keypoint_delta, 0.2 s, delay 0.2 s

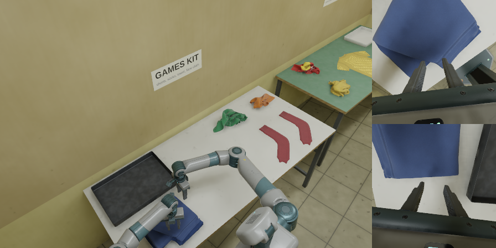R -113 1500 924, 0 100 0, -56 0 83, 52. L -158 1494 712, 0 100 0, 99 0 11, 45. Base. Camera 1625, -4 70 72, 100 6 0

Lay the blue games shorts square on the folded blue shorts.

R469511503506501504495500496 L543514520497501517505501485
